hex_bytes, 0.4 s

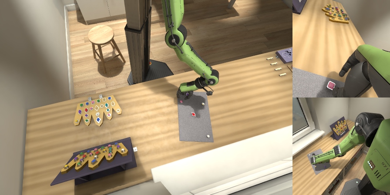R 230 835 382, -6 98 -20, -98 -1 21, 16, tips 15 25 124, 15 68 125, 7 44 74, -10 40 66. Base. Camera 882, 0 91 42, 100 0 0

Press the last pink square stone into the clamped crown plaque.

8527F394583079D7EFDB17FD8137FF8037ED801800800800800800800800800800
